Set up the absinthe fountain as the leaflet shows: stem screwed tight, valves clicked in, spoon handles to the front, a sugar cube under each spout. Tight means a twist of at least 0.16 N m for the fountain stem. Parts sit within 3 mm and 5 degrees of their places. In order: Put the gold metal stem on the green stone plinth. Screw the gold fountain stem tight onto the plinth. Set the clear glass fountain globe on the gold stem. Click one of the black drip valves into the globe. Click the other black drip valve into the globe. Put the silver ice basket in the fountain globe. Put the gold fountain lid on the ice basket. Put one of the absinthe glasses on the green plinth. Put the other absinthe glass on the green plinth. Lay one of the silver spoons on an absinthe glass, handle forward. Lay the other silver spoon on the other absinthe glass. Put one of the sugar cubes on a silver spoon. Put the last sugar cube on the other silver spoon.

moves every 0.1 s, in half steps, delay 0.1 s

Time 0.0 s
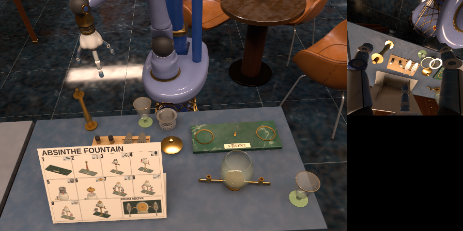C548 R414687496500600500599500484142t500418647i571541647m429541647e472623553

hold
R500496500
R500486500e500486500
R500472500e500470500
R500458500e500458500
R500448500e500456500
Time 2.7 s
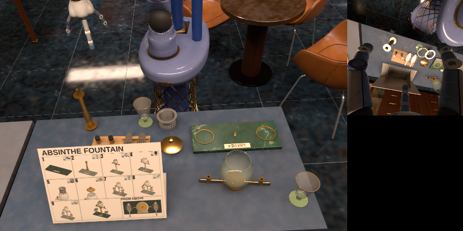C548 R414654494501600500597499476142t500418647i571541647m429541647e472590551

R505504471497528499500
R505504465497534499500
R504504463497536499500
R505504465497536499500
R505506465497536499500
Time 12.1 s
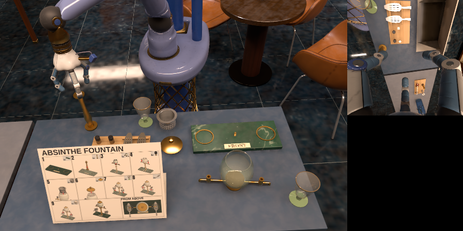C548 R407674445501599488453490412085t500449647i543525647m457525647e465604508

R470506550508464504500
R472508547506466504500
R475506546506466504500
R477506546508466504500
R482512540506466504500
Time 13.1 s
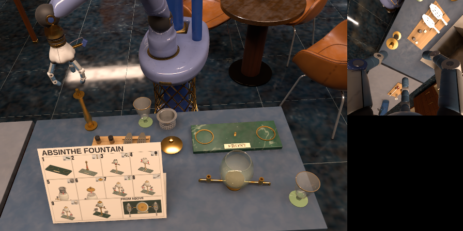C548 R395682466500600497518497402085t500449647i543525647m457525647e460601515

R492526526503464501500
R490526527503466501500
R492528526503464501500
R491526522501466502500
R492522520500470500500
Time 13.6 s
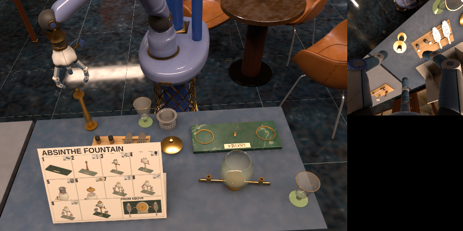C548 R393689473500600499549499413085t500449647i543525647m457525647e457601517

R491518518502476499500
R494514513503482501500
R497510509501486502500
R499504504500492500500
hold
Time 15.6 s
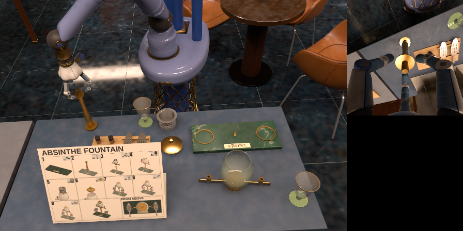C548 R391711477500600500565500424056t500463646i530518646m470518646e452606511

hold
hold
hold
Rt500505500i496497500m504497500
hold
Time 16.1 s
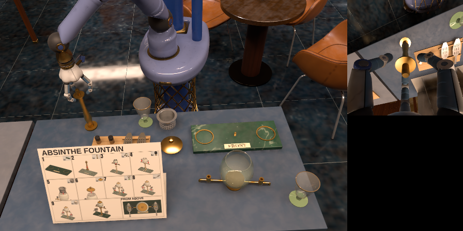C548 R391712477500600500565500424061t500461647i533519647m467519647e451606511

Rt500505500i496498500m504498500
Rt500505500i495498500m505498500
Rt500505500i495498500m505498500
Rt500505500i496498500m504497500
Rt500505500i496497500m499500500
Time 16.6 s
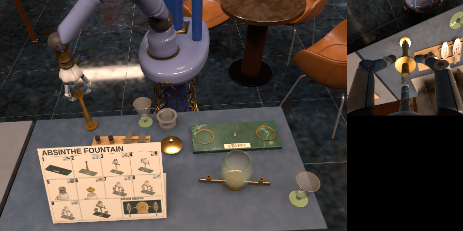C548 R391712477500600500565500424045t500471647i526515647m472516647e451606511

Rt500502500i500499500m499500500
Rt500508497i489493496m513493495
Rt500517493i478487489m525486489
Rt500523489i470483483m532482482
Rm531483483
Ri471485484
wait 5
Ri470486483
hold
R502498499
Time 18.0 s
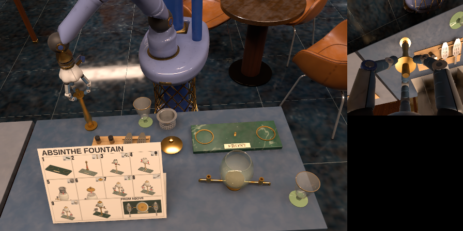C548 R391712477500600500565500424041t500474646i525514646m474515646e451606511

hold
hold
hold
R500494500
R500492500
R500486500
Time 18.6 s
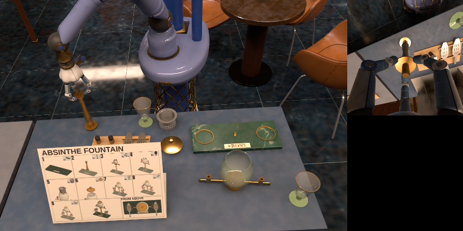C548 R391712477500600500565500424041t500474646i524514646m473515646e452606511

R500480500
R500474500
R500470500
R501472502
R501478502
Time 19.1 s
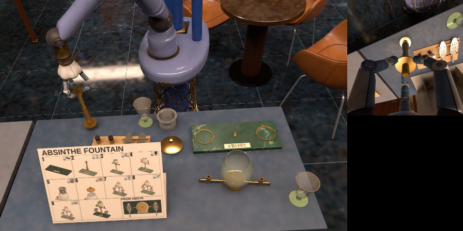C548 R391706477500600500565500424041t500474646i524514646m473515646e453604513

R500484500
R500486500
R504480499500498500500
R506472498500494500500
R509460497500492500500
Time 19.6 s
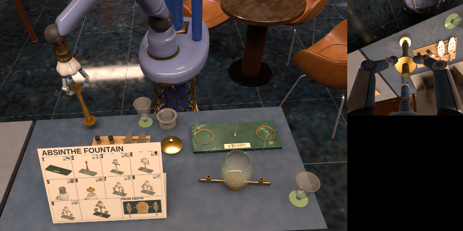C548 R392702477500600500566500425041t500474646i524514646m473515646e454603515

R513450496500490500500
R518432492500486500500i470486483m531484483
R521424489500484500500
R527428487499482498500
R534438487499478498500
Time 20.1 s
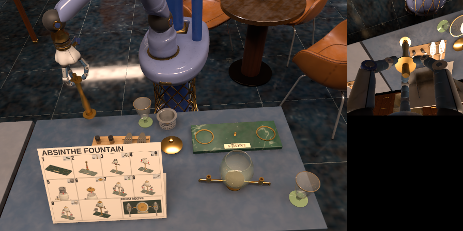C548 R396687475499600499574500433041t500474646i524515646m473515646e458599520

R540454482500476500500
R547466478500474500500
R555478475500472500500
R559484474500470500500
R562486477500470500500t500521491i470486483m532485483
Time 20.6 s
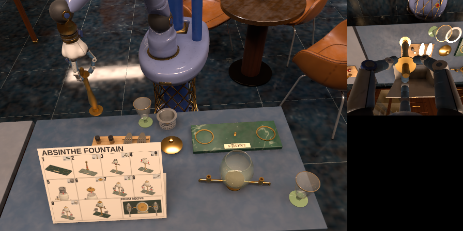C548 R410678468499600499589500455041t500474646i524515646m473515646e465595526

R562484477499470498500
R560484478499470498500
R559486476500470500500
R561486475502470499500
R561484475502470499500
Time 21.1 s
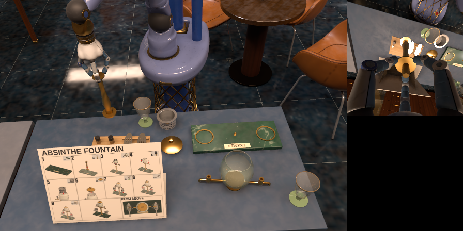C548 R426675462500600500598500481041t500474646i524515646m474515646e469594529

R561484480499470498500
R564488483499470498500
R565492487500470500500
R570494489500470500500
R572496495499470498500
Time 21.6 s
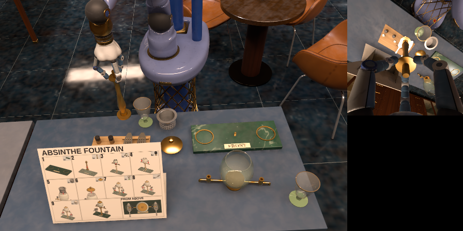C548 R441674457500600500600500506041t500474646i524515646m474515646e472593531

R573498497499470498500
R572500495500470500500
R572500495500470500500
R572500495499470498500
R572500495499470498500
